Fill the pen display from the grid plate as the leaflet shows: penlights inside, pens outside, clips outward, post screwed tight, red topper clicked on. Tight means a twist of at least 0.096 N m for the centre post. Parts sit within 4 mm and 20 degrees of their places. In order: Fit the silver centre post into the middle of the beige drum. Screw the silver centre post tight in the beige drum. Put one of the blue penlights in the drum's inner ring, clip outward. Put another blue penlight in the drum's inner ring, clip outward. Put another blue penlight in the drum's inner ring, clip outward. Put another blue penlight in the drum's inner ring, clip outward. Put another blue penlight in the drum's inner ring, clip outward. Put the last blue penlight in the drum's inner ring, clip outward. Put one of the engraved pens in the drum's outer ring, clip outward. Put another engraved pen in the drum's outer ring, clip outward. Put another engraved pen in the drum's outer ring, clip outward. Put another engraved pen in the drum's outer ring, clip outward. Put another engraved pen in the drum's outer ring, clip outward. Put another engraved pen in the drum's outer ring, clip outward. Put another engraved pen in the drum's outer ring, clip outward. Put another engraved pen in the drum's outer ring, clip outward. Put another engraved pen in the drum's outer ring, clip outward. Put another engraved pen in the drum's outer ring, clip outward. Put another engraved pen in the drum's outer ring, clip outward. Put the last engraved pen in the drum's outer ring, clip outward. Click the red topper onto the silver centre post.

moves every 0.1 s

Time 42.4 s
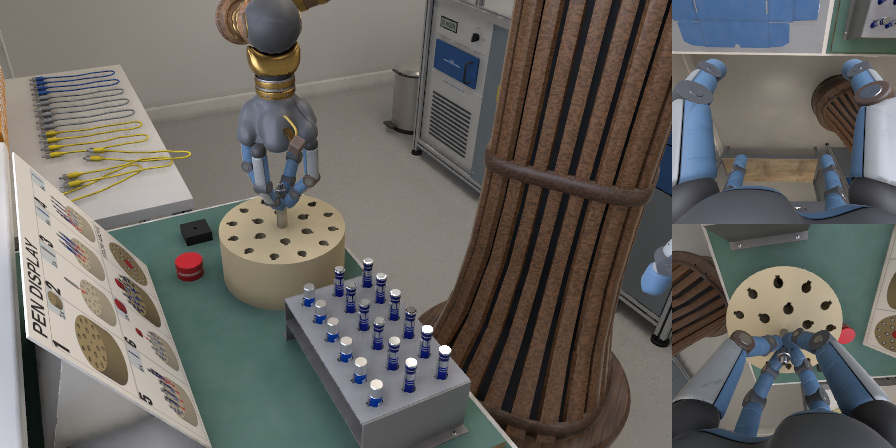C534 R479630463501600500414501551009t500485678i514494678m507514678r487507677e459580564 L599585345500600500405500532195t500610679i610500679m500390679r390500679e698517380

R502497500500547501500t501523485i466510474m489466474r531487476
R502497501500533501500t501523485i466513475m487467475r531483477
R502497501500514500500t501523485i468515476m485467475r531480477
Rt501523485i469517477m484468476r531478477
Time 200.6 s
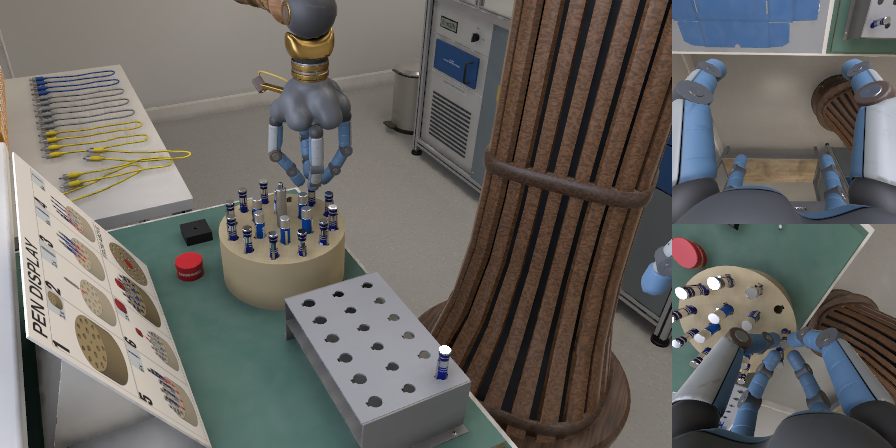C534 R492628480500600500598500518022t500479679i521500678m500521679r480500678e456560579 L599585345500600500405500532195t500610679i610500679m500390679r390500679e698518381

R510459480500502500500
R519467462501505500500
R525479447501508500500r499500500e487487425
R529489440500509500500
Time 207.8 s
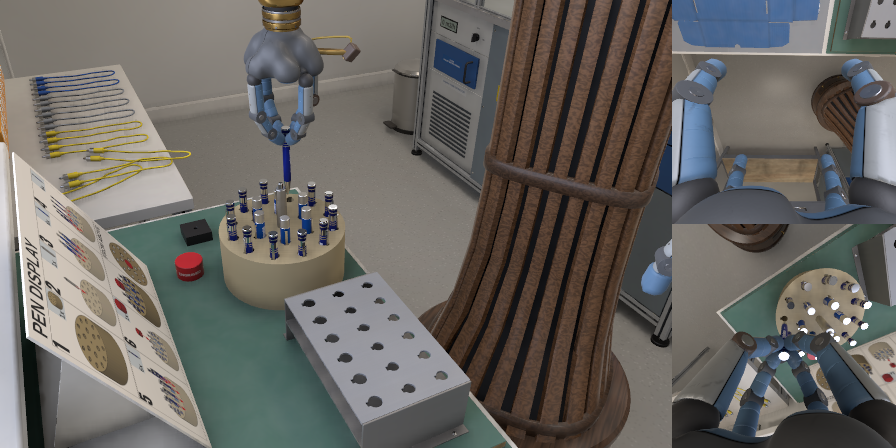C534 R481612485500600500424500435008t500486678i514499678m500514678r485500678e457547587 L599585345500600500405500532195t500610679i610500679m500390679r390500679e698519380

R501500500500501500500
R502500500
hold
hold
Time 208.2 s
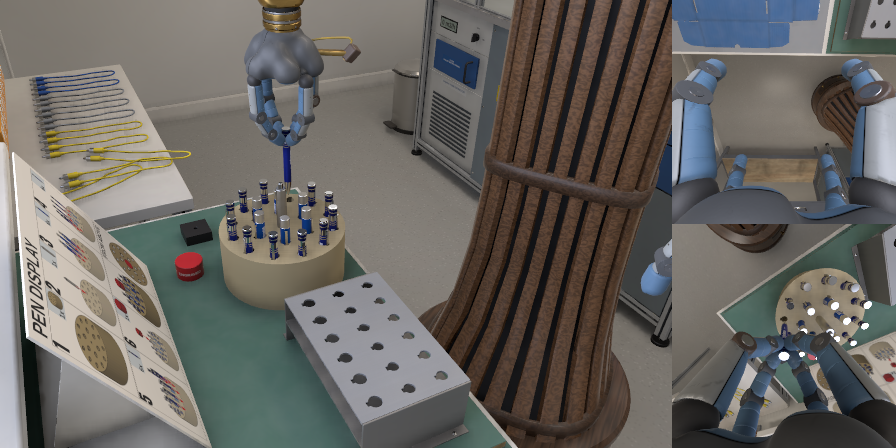C534 R481612485500600500424500435008t500486678i514499678m500514678r485500678e457547586 L599585345500600500405500532195t500610679i610500679m500390679r390500679e698519380

hold
R503504501
R504509501
R503513501
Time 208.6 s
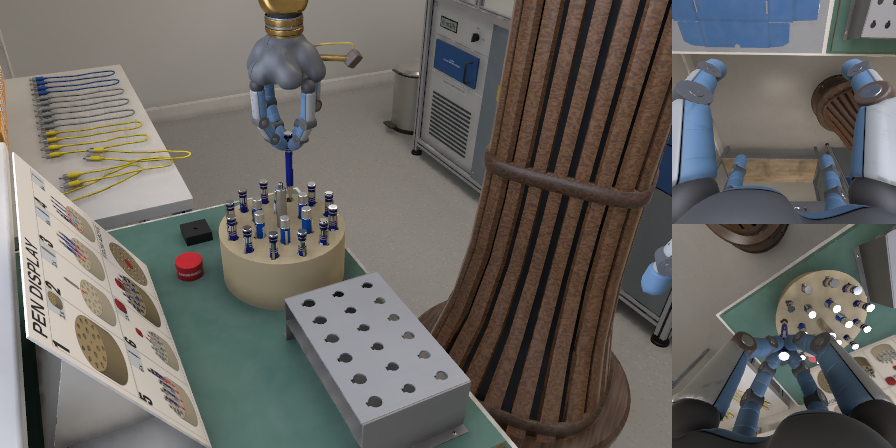C534 R482615485500600500424500435008t500486678i514499678m500514678r485500678e457549586 L599585345500600500405500532195t500610679i610500679m500390679r390500679e698519380

R501516500
R500522500
R500526500
R501527500e501514498
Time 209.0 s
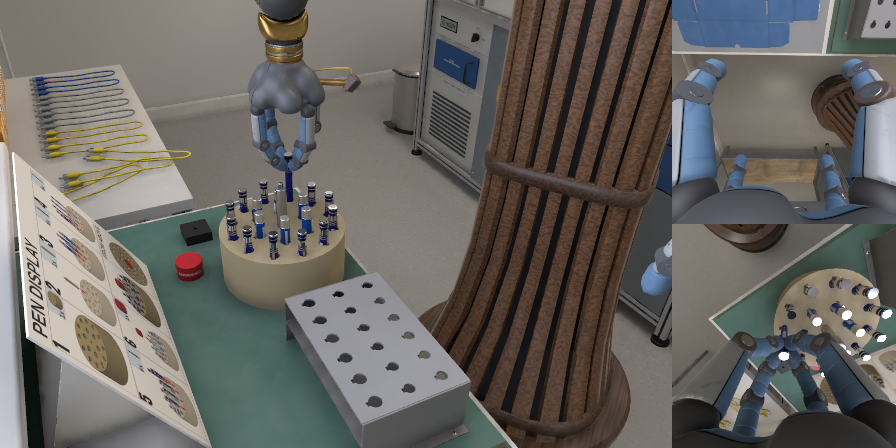C534 R481626485500600500424501435008t500486678i514499678m500514678r486500678e458555586 L599585345500600500405500532195t500610679i610500679m500390679r390500679e698519380

R501526500e501512498
R501521501
R501516501
R501511501
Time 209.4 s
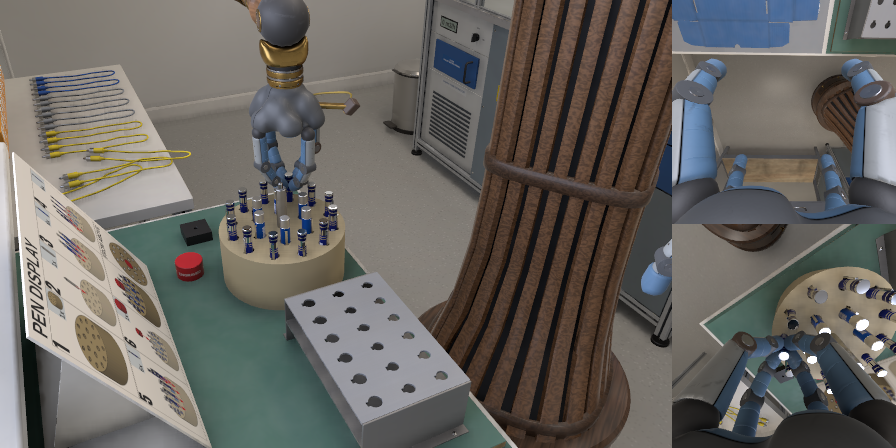C534 R481635485500600500424500435008t500486678i514499678m500514678r486500678e459560586 L599585345500600500405500532195t500610679i610500679m500390679r390500679e698519380

R501508501
R501503500
hold
Ri491500495
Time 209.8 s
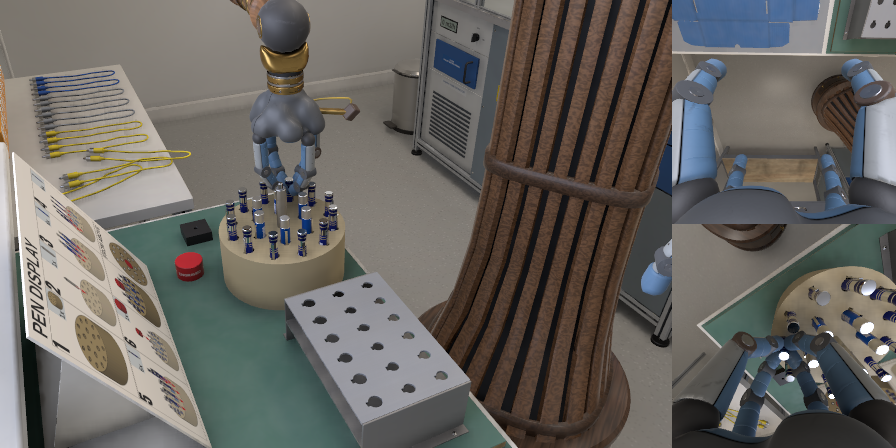C534 R481637485500600500424500435008t500486678i514499678m500514678r486500678e459561586 L599585345500600500405500532195t500610679i610500679m500390679r390500679e698519380

R501499501
Rt500505497i493500496m500492495r507500496
R501500501t500502499i498500499m500497499r503500499
Rt500499500i501500500m500501500r499500500
Rt500499500i501500500m500501500r499500500
R501499500t500498500i502500500m500502500r498500500
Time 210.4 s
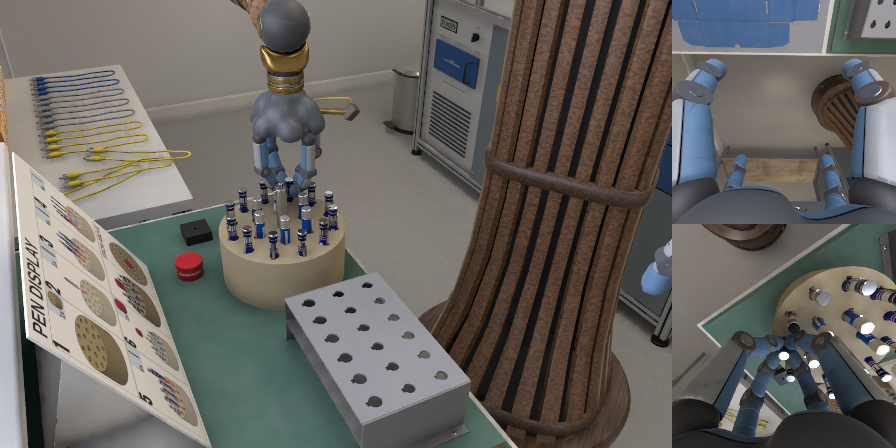C534 R481637485500600500424500435011t500485678i515500678m500516678r484500679e459562587 L599585345500600500405500532195t500610679i610500679m500390679r390500679e698519380

R501498500t500498500i502500500m500502500r498500500
R501494501t500496500i504500500m500504500r496500500
R501485501t500496500
R500474500500499500500i504500500m500503500r497500500
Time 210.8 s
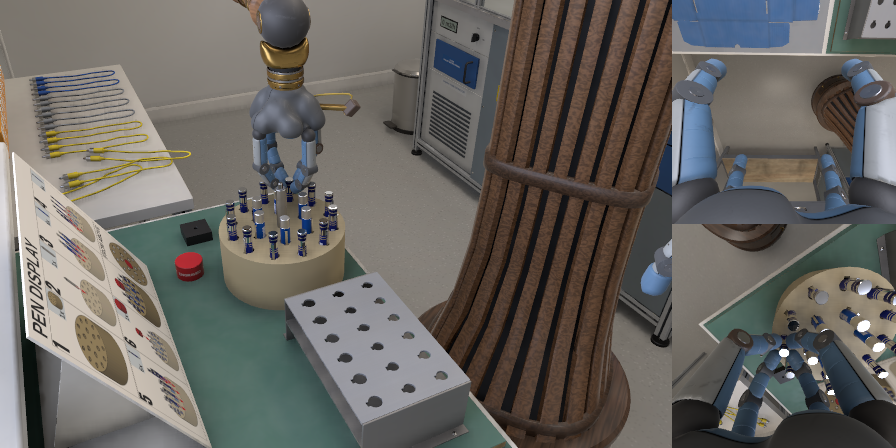C534 R481634485500600500424500435018t500481678i518500678m500519678r481500678e459560587 L599585345500600500405500532195t500610679i610500679m500390679r390500679e698519380

R496462498500496500500t500498500m500502500r498500500e494476495
R490455494500491500500t500497500i504500500m500503500r497500500e493471491
R477461487500480500500t500491501i509500501m500509501r491500501e493475487
R463472479500469500500t500486501i514500501m500514501r486500501e492479483
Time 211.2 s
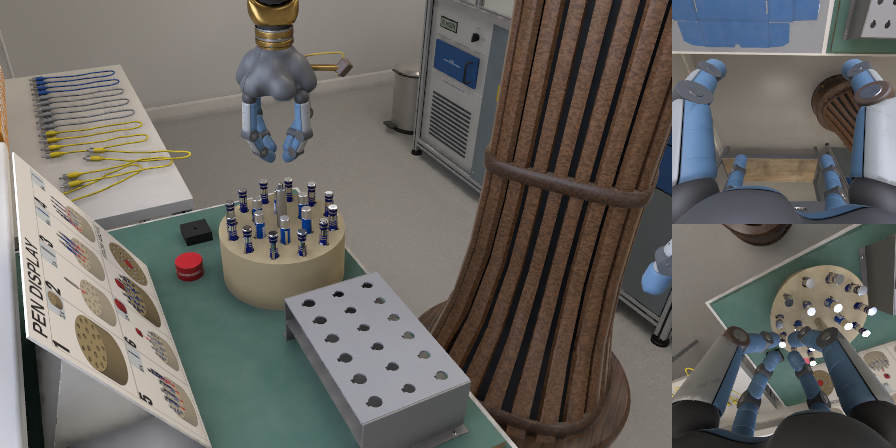C534 R476616482500600500436500423026t500477678i523500678m500523678r477500678e456549584 L599585345500600500405500532195t500610679i610500679m500390679r390500679e698519380

R457484475500465500500t500483501i517500501m500517501r483500501e492486478
R456493475500465500500t500488500i514500500m500514500r486500500
R456500476500465500500
R457505477500465501500
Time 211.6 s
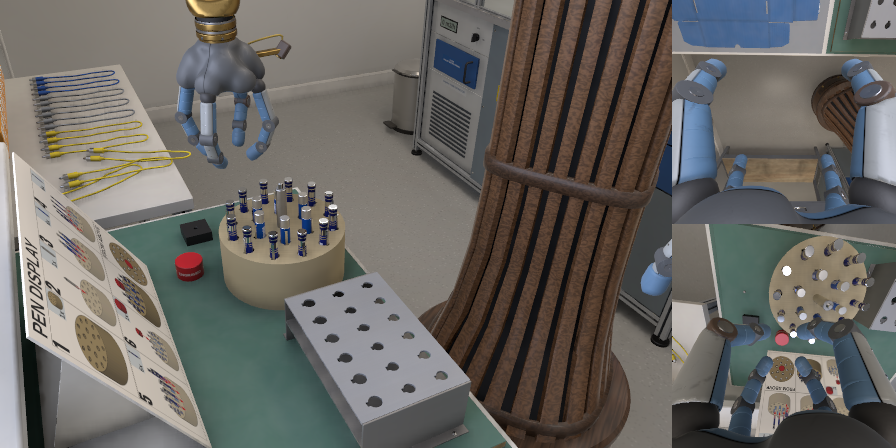C534 R456613471501600500485501401059t500460679i539500679m500539679r461500679e453546575 L599585345500600500405500532195t500610679i610500679m500390679r390500679e698519380

R460514478499465502500t500499500e495505476
R464525479499464502500e496509477
R472536484499463501500e497514478
R484548491499463501500e499521484
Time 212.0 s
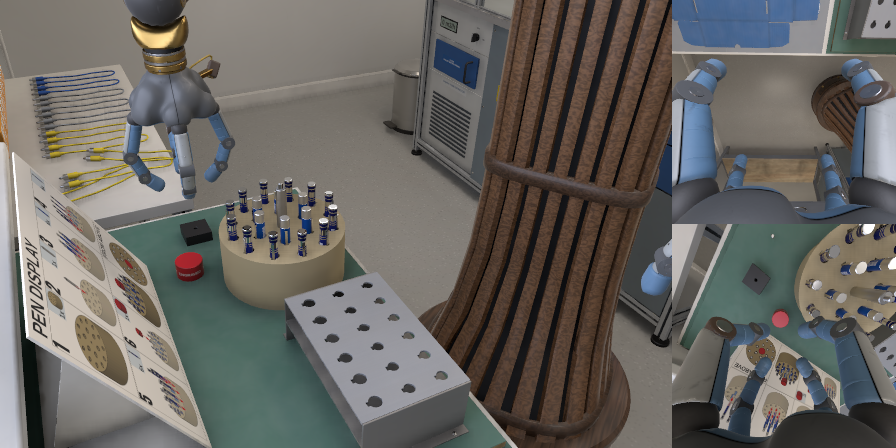C534 R439623461502600500540500409062t500459679i541500679m500541679r459500679e451549565 L599585345500600500405500532195t500610679i610500679m500390679r390500679e698519381

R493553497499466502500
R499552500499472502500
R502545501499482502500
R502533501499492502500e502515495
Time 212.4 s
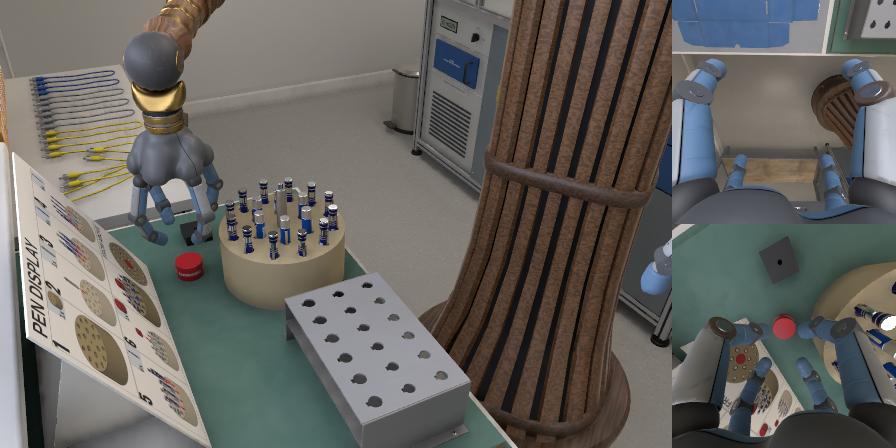C534 R437645460501600500574499433062t500459679i541500679m500541679r459500679e452560563 L599585345500600500405500532195t500610679i610500679m500390679r390500679e698519381

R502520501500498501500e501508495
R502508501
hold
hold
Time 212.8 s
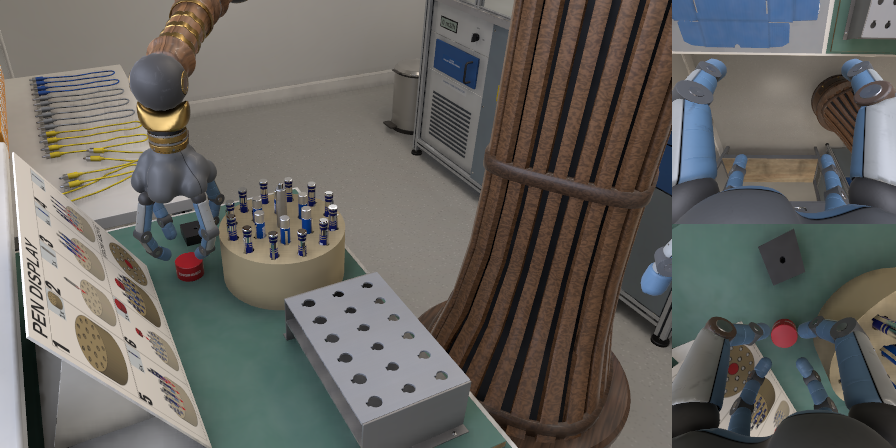C534 R437651460500600500576500435062t500459679i541500679m500541679r459500679e453562562 L599585345500600500405500532195t500610679i610500679m500390679r390500679e698519381

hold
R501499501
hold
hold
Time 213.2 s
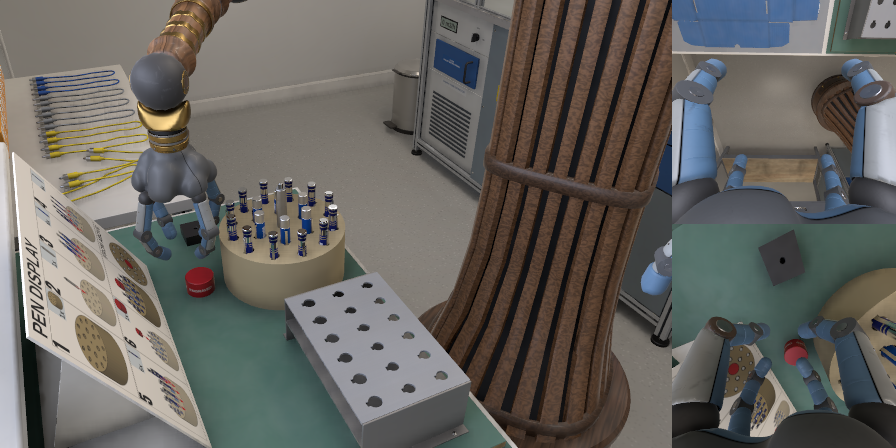C534 R437651461500600500576500435062t500459679i541500679m500541679r459500679e453562563 L599585345500600500405500532195t500610679i610500679m500390679r390500679e698519381

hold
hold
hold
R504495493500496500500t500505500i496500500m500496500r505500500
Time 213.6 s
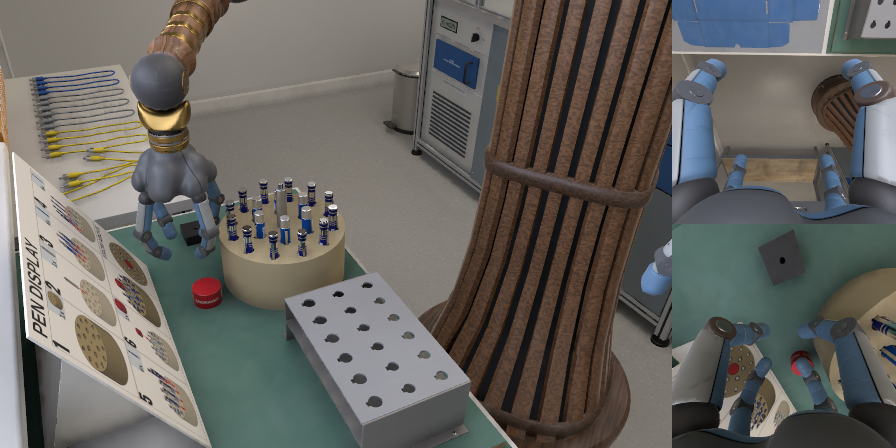C534 R437651461500600500576500435062t500459679i541500679m500541679r459500679e453562563 L599585345500600500405500532195t500610679i610500679m500390679r390500679e698519381

R507492483502490499500t500511500i490500500m500490500r510500500
R511493471504481497500t500512500i489500500m500488500r512500500
R515497462506474496500t500506500i490500500m500493500r506500500
R516499458507472497500t500504500i495500500m500494500r506500500
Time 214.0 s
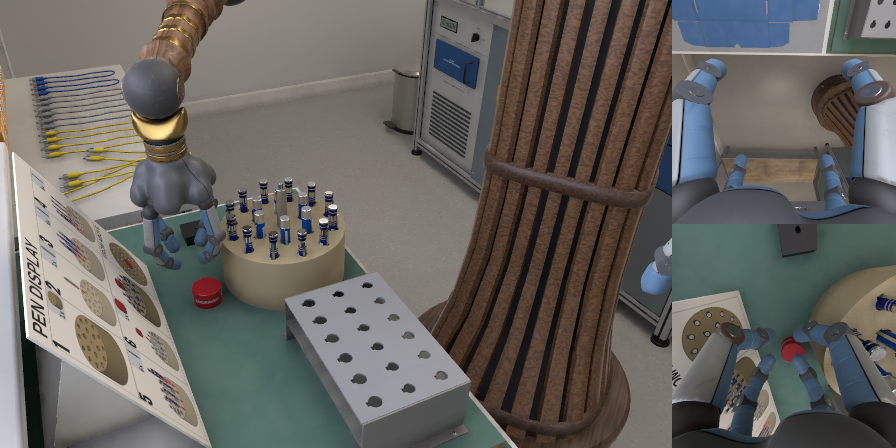C534 R442649449504600506591499458040t500471679i531500679m500531679r469500679e451560547 L599585345500600500405500532195t500610679i610500679m500390679r390500679e698519381

R516499461507473499500t500503499i498500499m500497499r503500499e503491438
R513499471505481500500t500506498i494500497m500493497r508500497
R509498481502490500500t500500499i499500500m500499500r501500500
R505498491t500499501
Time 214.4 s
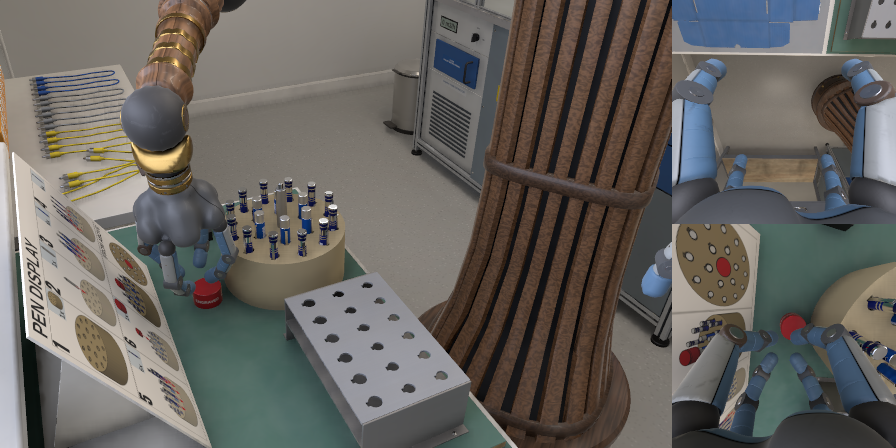C534 R447649435502599515599500486031t500475678i526500677m500526677r475500678e452558527 L599585345500600500405500532195t500610679i610500679m500390679r390500679e698519381

Rt500497501
hold
hold
R501505501
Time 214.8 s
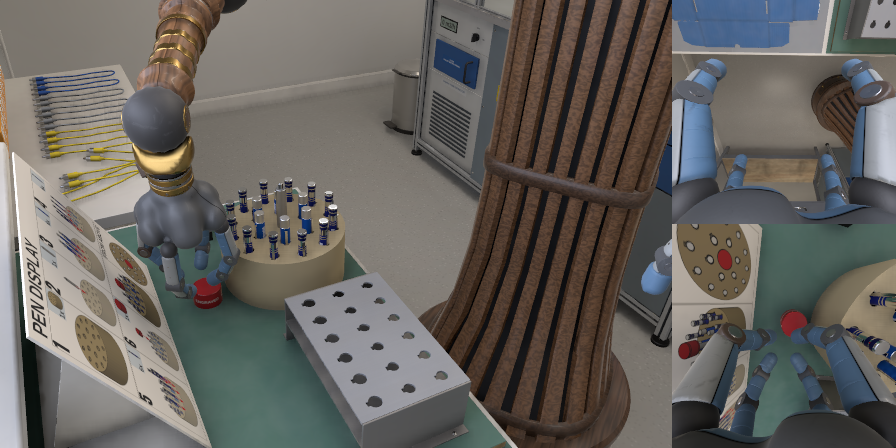C534 R447649434502599515599500486036t500472679i528500679m500528679r472500679e453558527 L599585345500600500405500532195t500610679i610500679m500390679r390500679e698519381

R501511502
R501515504
R500516504
R501513503
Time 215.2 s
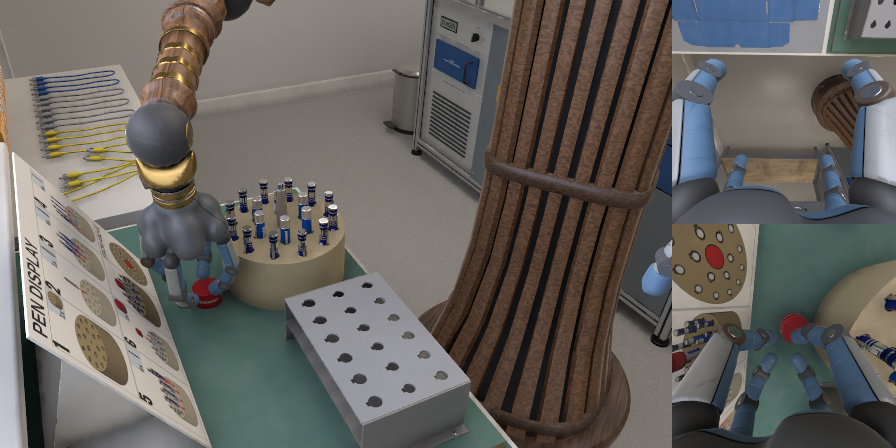C534 R447655435502599515599500486036t500472679i528500679m500528679r472500679e453562527 L599585345500600500405500532195t500610679i610500679m500390679r390500679e698519381

R501509502
R501507502
R501505501
R501502499
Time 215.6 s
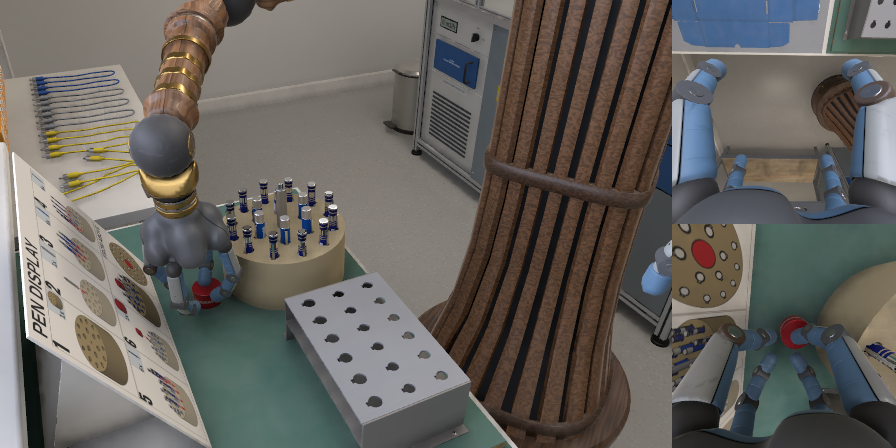C534 R447658436502599515599500486036t500472679i528500678m500528679r472500679e453564527 L599585345500600500405500532195t500610679i610500679m500390679r390500679e698519381

R501502497
R501502495i500501501
R501502492e503500488
R501502491i498501500
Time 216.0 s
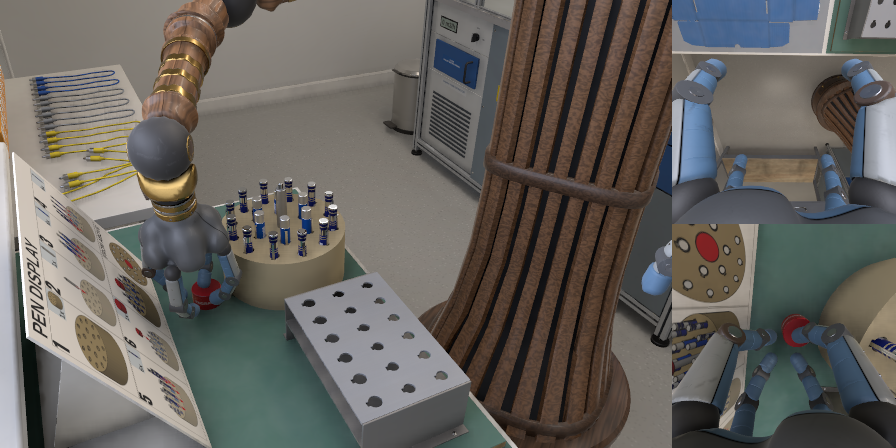C534 R447658434502599515599500486036t500472679i530500679m500528679r472500679e454563524 L599585345500600500405500532195t500610679i610500679m500390679r390500679e698519381

R501503491i497501500
R501503491
R501503491i496501500
R501503492
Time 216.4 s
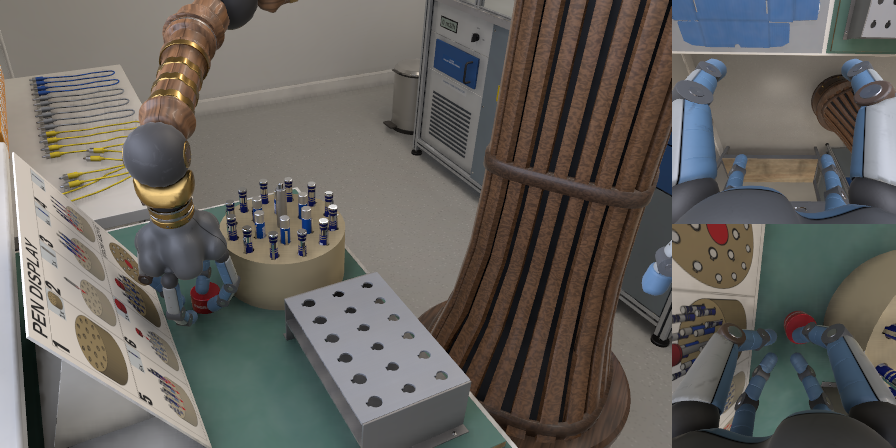C534 R447658430502599516599500486036t500472679i530500679m500528679r472500679e455563520 L599585345500600500405500532195t500610679i610500679m500390679r390500679e698519381

R502502492i495501499
R502500495
R501496498i496500499
R501489500
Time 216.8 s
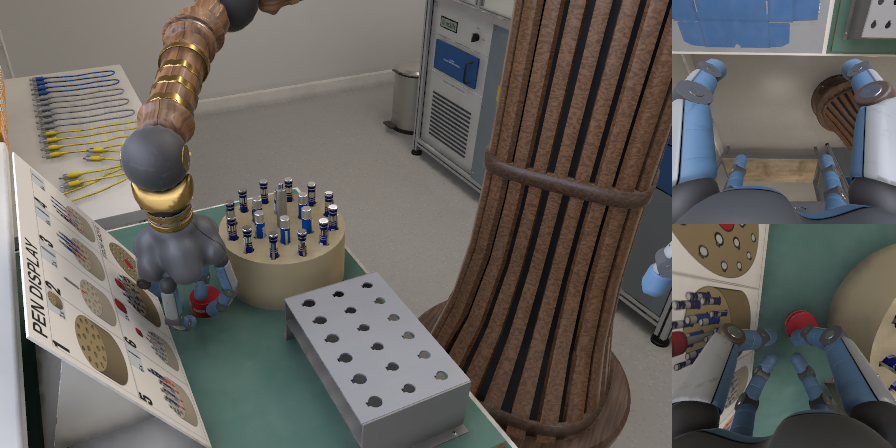C534 R447658427502599515599500486036t500472679i526501679m500528679r472500679e456563518 L599585345500600500405500532195t500610679i610500679m500390679r390500679e698519381

R501483500i501499500
R500479498e499488495
R500479497i503500500
R501487498i502500500
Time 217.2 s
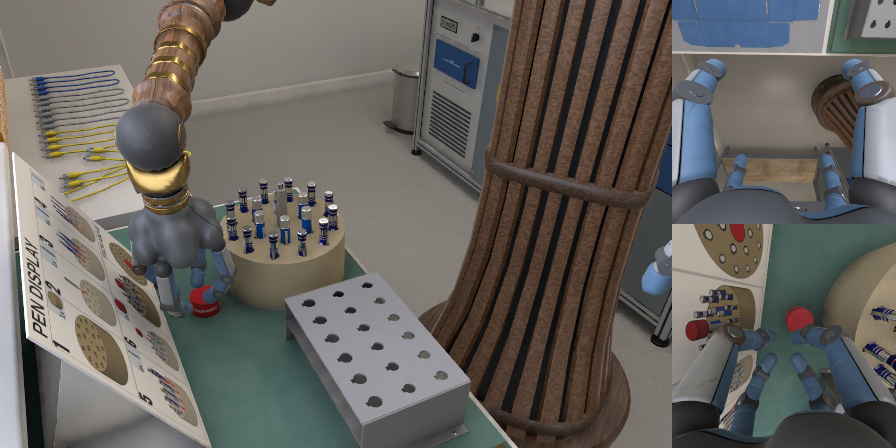C534 R447650426502599515599500486036t500472679i527500679m500528679r472500679e455559518 L599585345500600500405500532195t500610679i610500679m500390679r390500679e698519381

R501496500
hold
hold
hold
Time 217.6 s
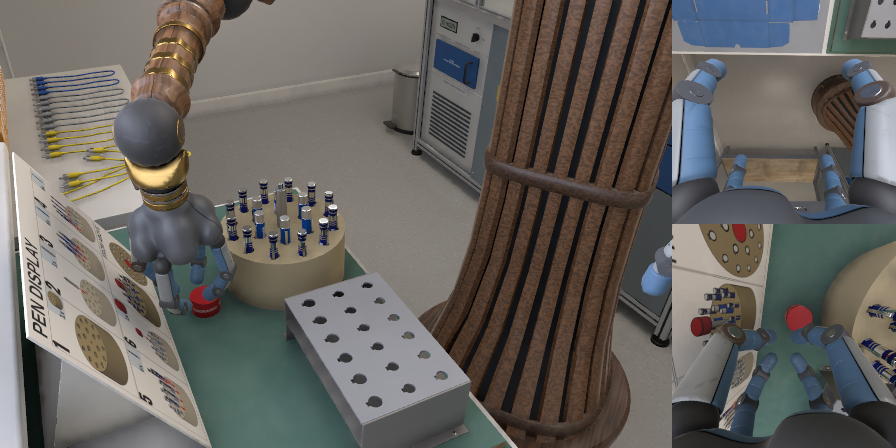C534 R447649426502599515599500486036t500472679i528500679m500528679r472500679e455558518 L599585345500600500405500532195t500610679i610500679m500390679r390500679e698519381

hold
R501499504498499500500t500494500i506500500m500506500r494500500
R501498508497499501500t500489500i511500500m500511500r488500500
R501498512496499501500t500488500i512500500m500512500r488500500
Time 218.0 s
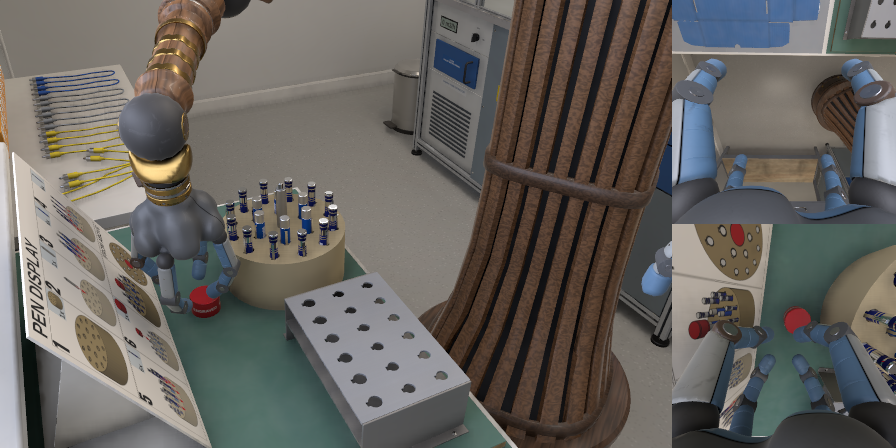C534 R447649428501599512599500487050t500464679i534500678m500534679r466500679e454558521 L599585345500600500405500532195t500610679i610500679m500390679r390500679e698519381

R501499513496498500500
R501500514496498500500
R501500515496498500500
R501501514496498500500
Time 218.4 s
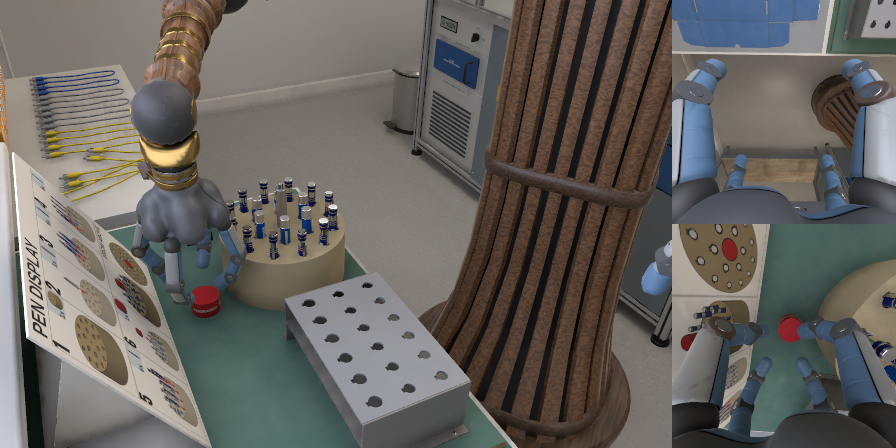C534 R447649434500600505600500491061t500459679i540500679m500540679r460500679e452559532 L599585345500600500405500532195t500610679i610500679m500390679r390500679e698519381

R501502511496498500500
R502503508496499500500
R502503505497500500500
R501501502498500500500
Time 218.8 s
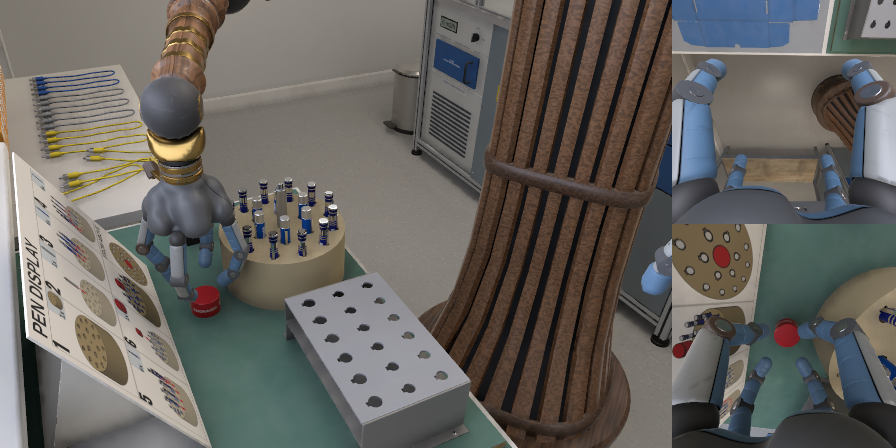C534 R447651436500600500600500492062t500459679i540500679m500540679r460500679e452561539 L599585345500600500405500532195t500610679i610500679m500390679r390500679e698519381

hold
R501499501
R501499501
R501500501
R501506500e501501494
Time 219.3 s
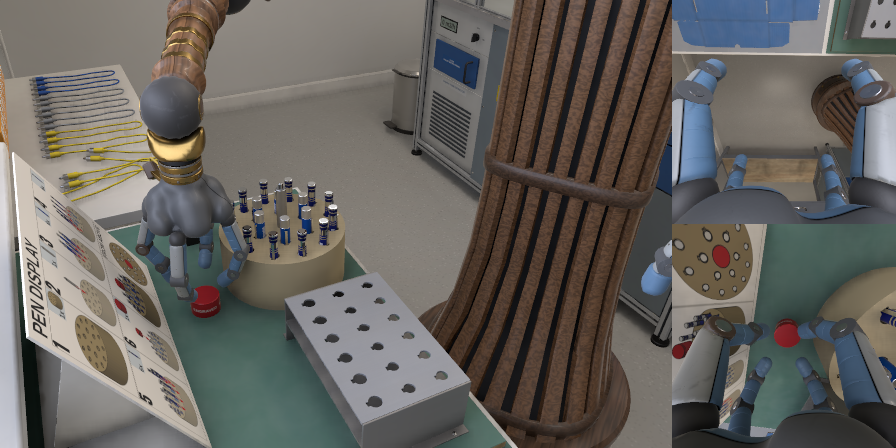C534 R447651436500600500600500492061t500459679i540500679m500540679r460500679e452562540 L599585345500600500405500532195t500610679i610500679m500390679r390500679e698519381

R501513500
R501517501
R501520501
R501518501
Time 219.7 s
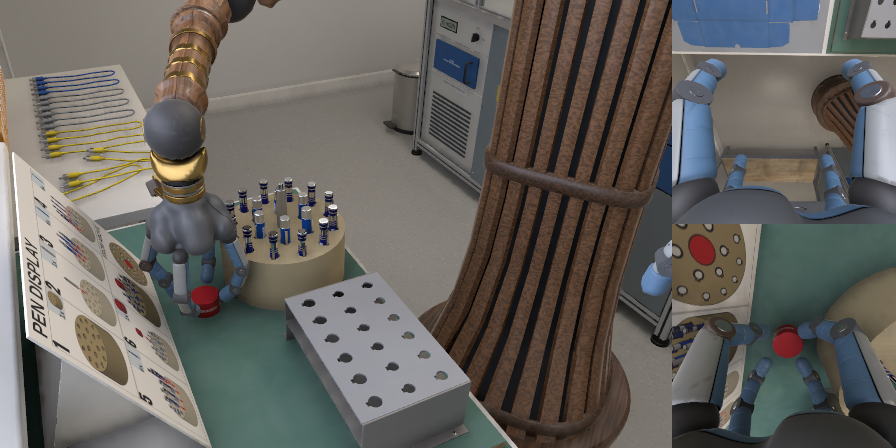C534 R447660436501600500600499492062t500459679i540500679m500540679r460500679e453565539 L599585345500600500405500532195t500610679i610500679m500390679r390500679e698519381

R501514501
R501508502
R501504502t500503500i498500500m500497500r503500500
R501501502t500504499i495500499m500494498r506500498
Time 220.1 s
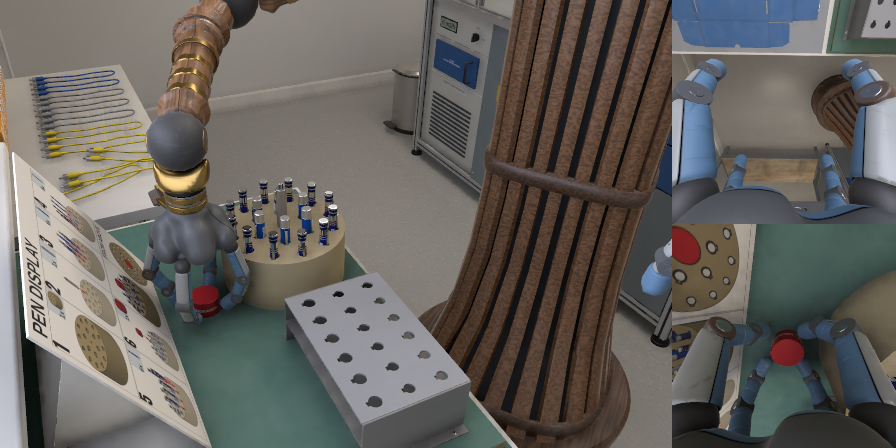C534 R448663437500600500600500492059t500460679i540500679m500539679r461500679e453568539 L599585345500600500405500532195t500610679i610500679m500390679r390500679e698519381

Rt500511496i484500494m500483494r517500494
R502499501t500503500i497500500m500497500r503500500
R502499501t500503499i496500499m500496499r504500499
Rt500510496i485500494m500486494r515501493
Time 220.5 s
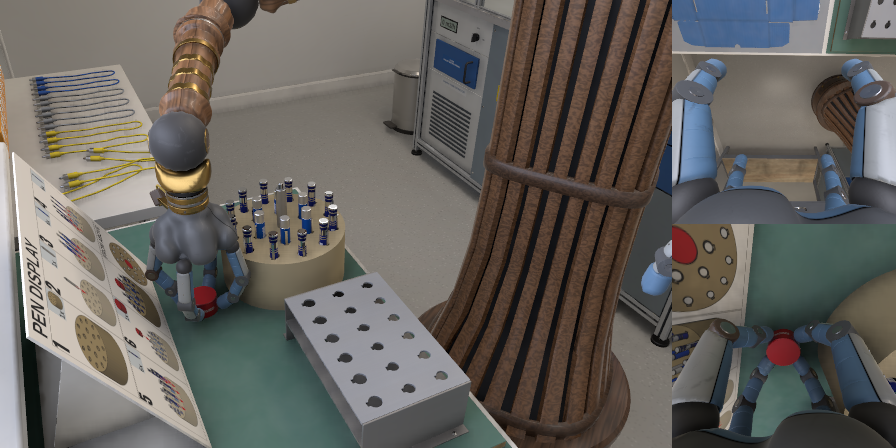C534 R448663437500600500600500492046t500466677i533500677m500532677r468499677e453568539 L599585345500600500405500532195t500610679i610500679m500390679r390500679e698519381

Rt500523488i468500482m500468482r533501481
Rt500526486i463500477m500464477r537500477
Rm500466478
hold
Rm499466479
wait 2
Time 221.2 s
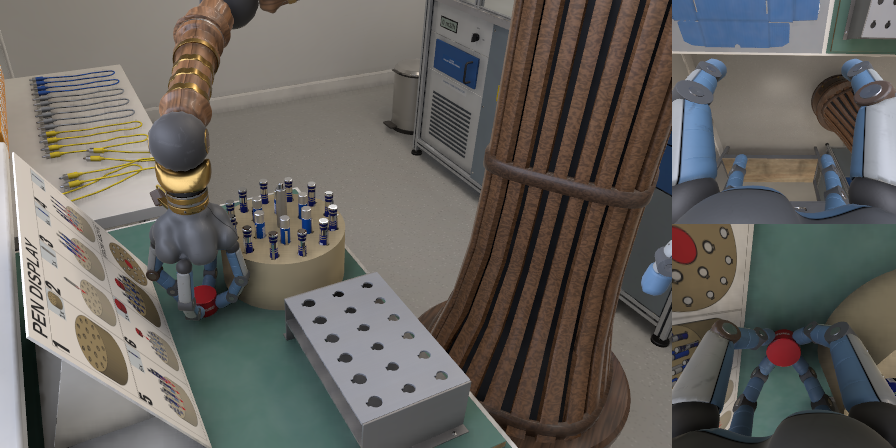C534 R448663437500600500600500492039t500469676i530500676m500528675r471499676e453568539 L599585345500600500405500532195t500610679i610500679m500390679r390500679e698519381

R501487501
R500474500e496484497
R500461500
R501452501r534501479
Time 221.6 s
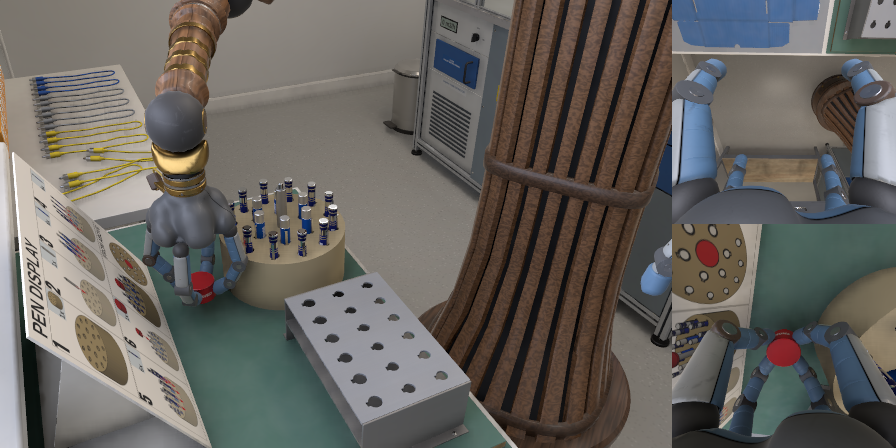C534 R448653437500600500600500492039t500469676i530500676m500528675r471499676e452562540 L599585345500600500405500532195t500610679i610500679m500390679r390500679e698519381

R502447501e496474499
R502447501e496470498
R504446503
R507446506
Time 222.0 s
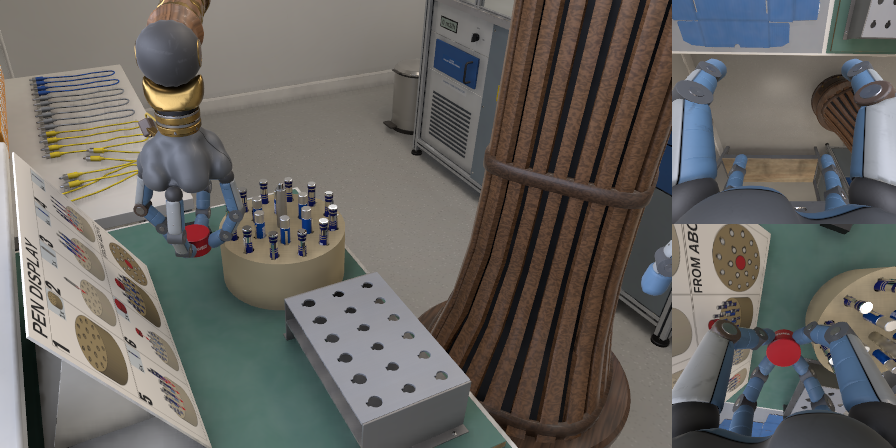C534 R449630437500600499600500492039t500469676i530500676m500528675r471499676e450550542 L599585345500600500405500532195t500610679i610500679m500390679r390500679e698519381

R513449511
R519454517e499476510
R527463524e500479515
R534474530e500486520
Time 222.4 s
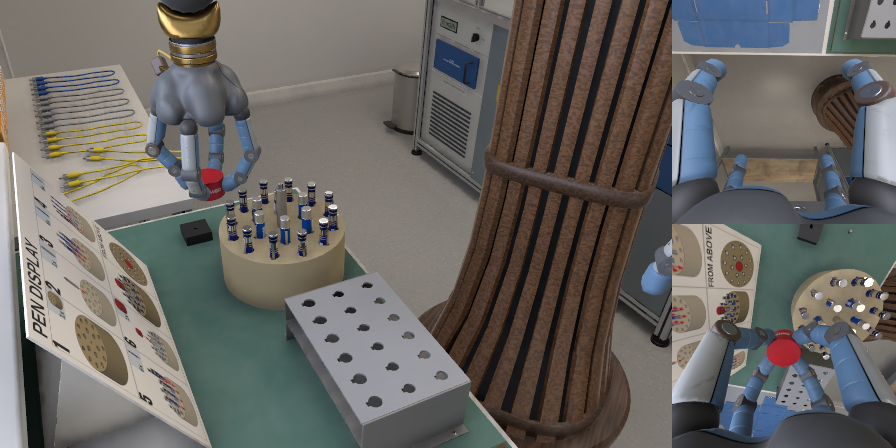C534 R457610444499600499600501492039t500469676i530500676m500528675r471499676e450539549 L599585345500600500405500532195t500610679i610500679m500390679r390500679e698519381

R539488534e501495524
R540498535e502499521
R538510533e502508520 Le497505499
R533515528e501511515
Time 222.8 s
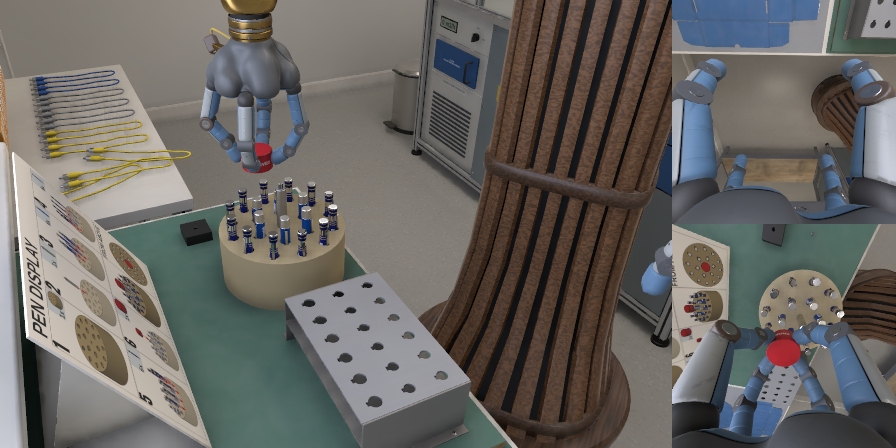C534 R473608459499600499600501492039t500469676i530500676m500528675r471499676e450538561 L599585345500600500405500532195t500610679i610500679m500390679r390500679e698519381

R521520518e501513507
R509519508i465498478r534502479
R503512503
hold
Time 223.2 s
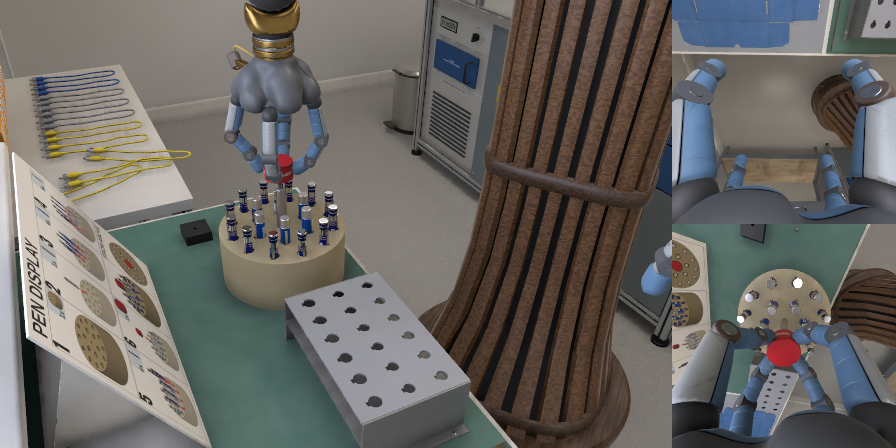C534 R479616463500600500600500492039t500469676i530500676m500528675r471499676e451542564 L599585345500600500405500532195t500610679i610500679m500390679r390500679e698519380

R502499501
hold
hold
hold
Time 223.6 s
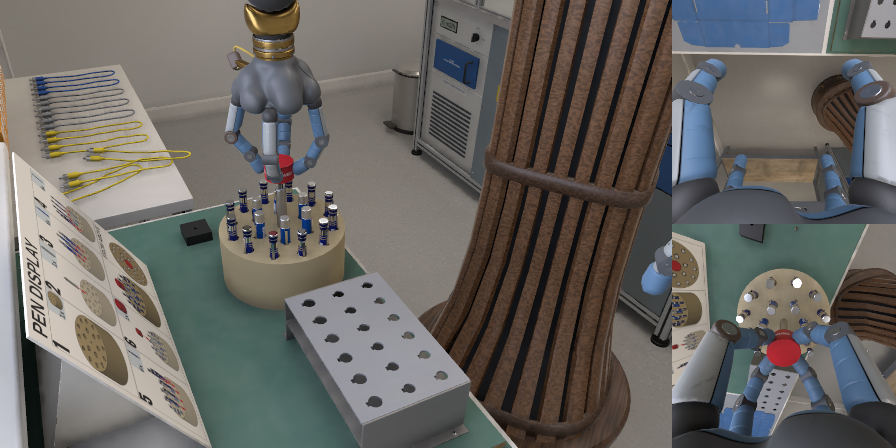C534 R479616463500600500600500492039t500469676i530500676m500528675r471499676e451542564 L599585345500600500405500532195t500610679i610500679m500390679r390500679e698519380

R501500500
R501502500
R501504500
R501504501
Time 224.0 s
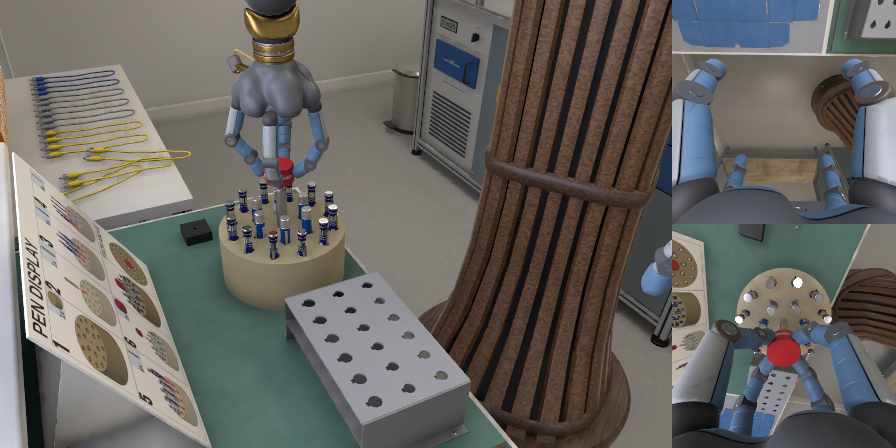C534 R479617463500600500600500492039t500469676i530500676m500528675r471499676e451543564 L599585345500600500405500532195t500610679i610500679m500390679r390500679e698519380

R501503501
R501503501
R501503500
R501503500
